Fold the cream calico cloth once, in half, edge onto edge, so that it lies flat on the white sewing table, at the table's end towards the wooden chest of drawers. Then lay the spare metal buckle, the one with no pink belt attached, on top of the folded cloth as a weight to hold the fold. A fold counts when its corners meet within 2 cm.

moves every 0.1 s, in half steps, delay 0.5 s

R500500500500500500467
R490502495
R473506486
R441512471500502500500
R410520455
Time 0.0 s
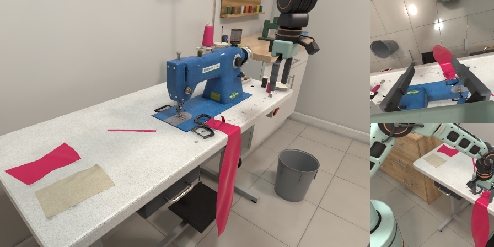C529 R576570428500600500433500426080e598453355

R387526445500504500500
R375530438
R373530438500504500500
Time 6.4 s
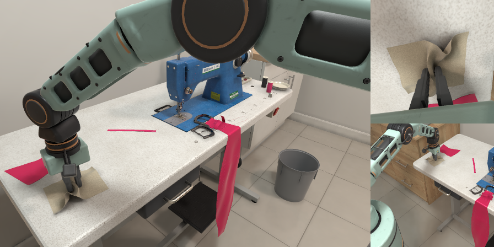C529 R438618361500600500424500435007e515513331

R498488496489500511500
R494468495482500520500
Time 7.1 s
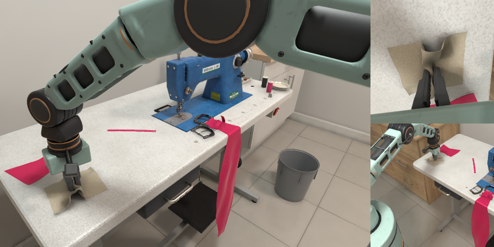C529 R437617361494600495424492435006e517509334

R485444487467500537500
R487446489469500537500
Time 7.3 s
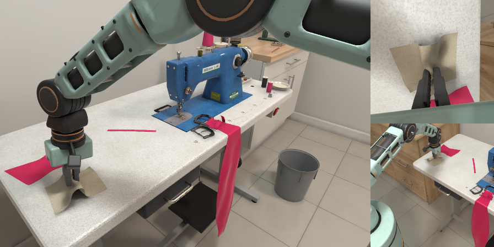C529 R436610360482597484426476437006e521504339

R494456495473500532500
R506474505476500528495
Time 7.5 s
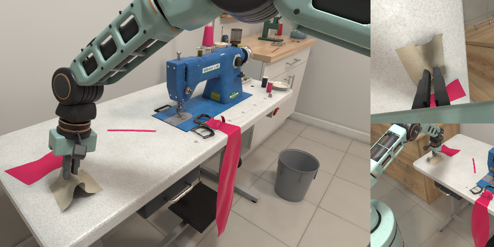C529 R435605358471593475430462440006e526500345

R524502520482500522500
R537526531487500515500
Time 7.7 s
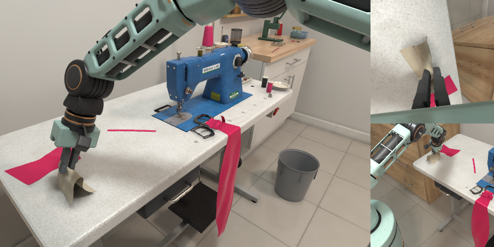C529 R434602358464588469433452443002e532499352

R543540537493500509500
R543548537496500504500
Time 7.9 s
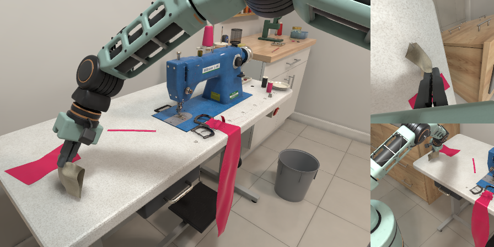C529 R433597357455581461439441448002e537499358

R541550533
R537550531
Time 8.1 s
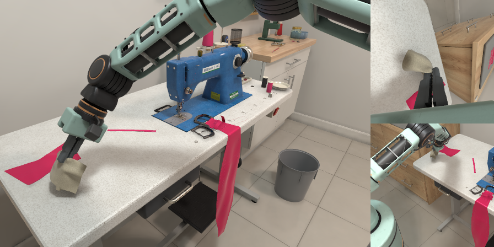C529 R435597359449574456444432452002e542502363

R530546528
R524540522
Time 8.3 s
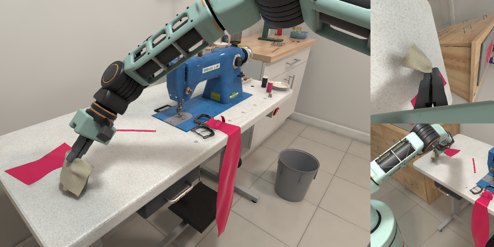C529 R438600362447572455446430453002e546505368

R519532514
R513522509
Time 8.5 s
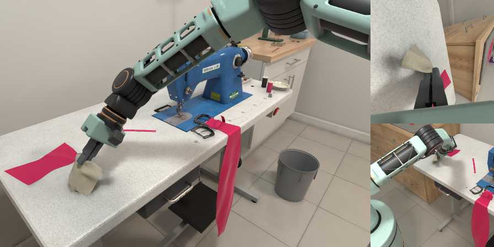C529 R441605365446571454446430454002e549508371

hold
R502504502
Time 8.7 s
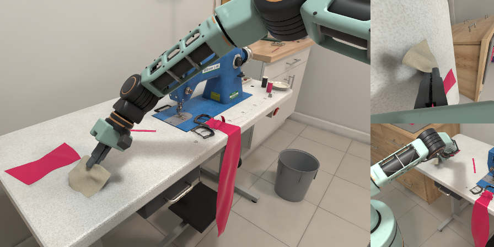C529 R444609367446571454446430454002e550511373

hold
hold
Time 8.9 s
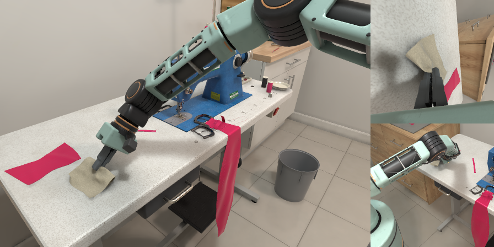C529 R446612369446571454446430454002e551513374

R502496500498500500511
R502492500498500500521
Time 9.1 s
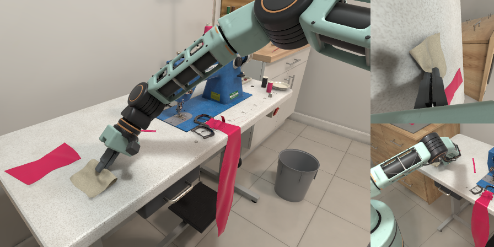C529 R447614369446571454446430454002e552514374

R502486502
R502484504
R509484507
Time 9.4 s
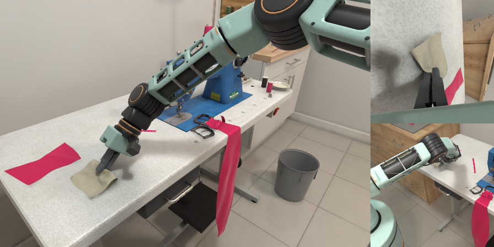C529 R447614369447571454446430454002e552514374

R517488513
R530478524500502498500
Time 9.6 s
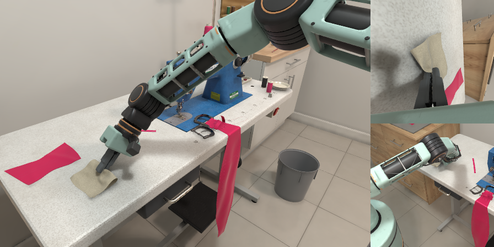C529 R447613369447571454446429454004e552514374

R545466536499506492500
R566452549494518480500
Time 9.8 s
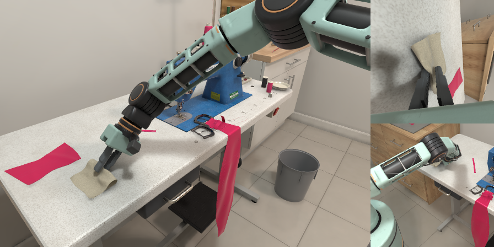C529 R447612370446571454446429454023e552513374

R583446557491532467500
R595456562488546455500
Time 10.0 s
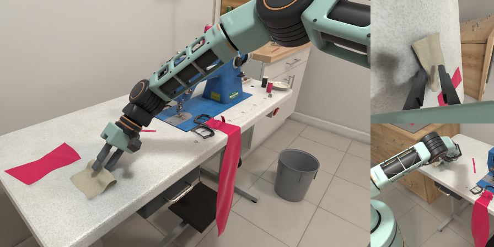C529 R449611371446571454446429454023e553512375

R602474568490554449500
R608494569490560447500
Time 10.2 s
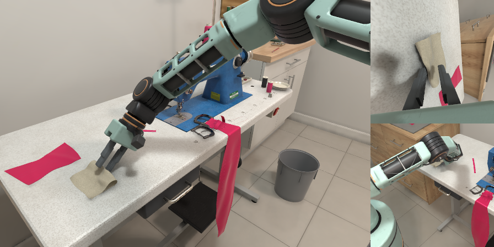C529 R452609373447571454445430455023e556509375

R610502573492564447500
R612504573494568448500
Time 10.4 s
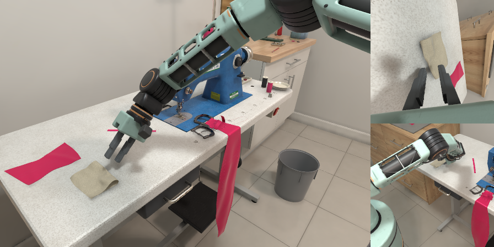C529 R461603380450576458432436464023e559502375

R612504573498570450500
R612504573500572452500
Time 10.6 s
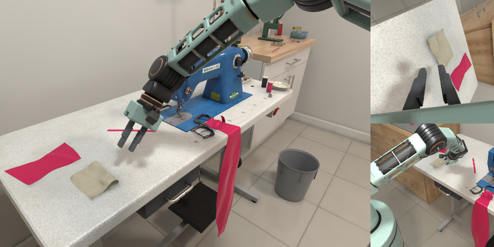C529 R470601386456582463418447479023e560493372

R612506573504572454500
R613508575507574457500
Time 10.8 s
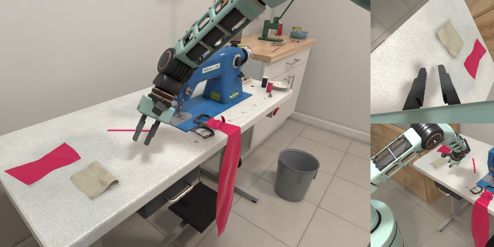C529 R480601392463588469408460498023e560488369

R612510573511576461500
R610520573513576465500
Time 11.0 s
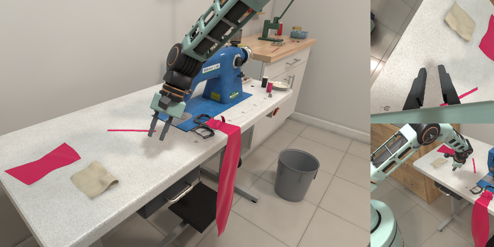C529 R490602399470592475405474519023e559483366

R606530570515572467500
R587534557514558473500
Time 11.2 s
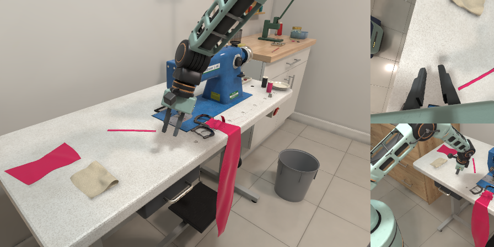C529 R497602403476595480407484534023e557480363

R564530541512542481500
R534518521507524489500
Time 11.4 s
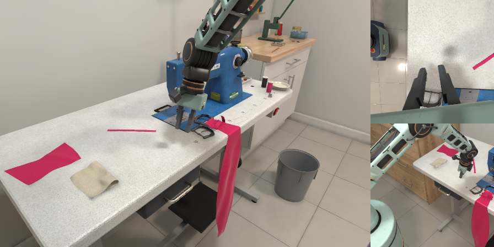C529 R507603410484598487416494554023e555479361

hold
hold
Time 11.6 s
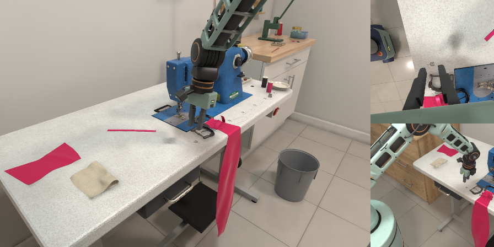C529 R516605416492599494430499572023e552479359

R500500500502500500500
hold
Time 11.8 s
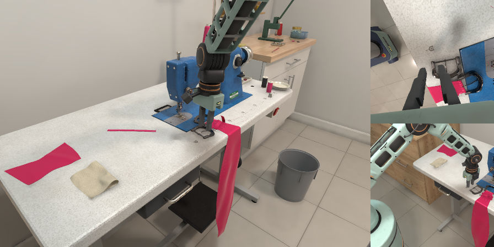C529 R524608421499600499444500583023e550482359

hold
R500506500500498500497
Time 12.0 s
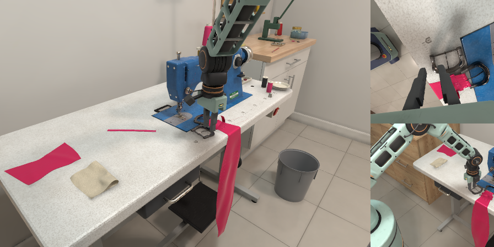C529 R525609421500600499446501584023e549482359

R498514500500498500497
R496524500500498500497
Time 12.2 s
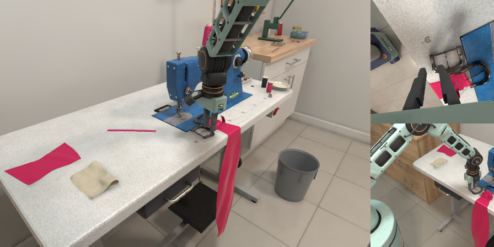C529 R525609422500600500446500584023e548483358

R496530500500498500500
R498532500
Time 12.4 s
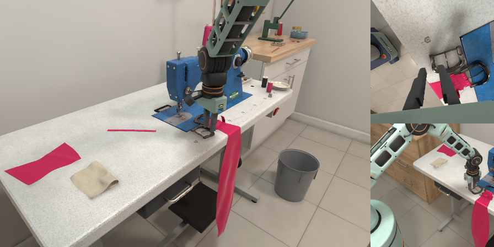C529 R525609422500600500446500584023e548482358

R500532500e503520516
R500526500e503516512
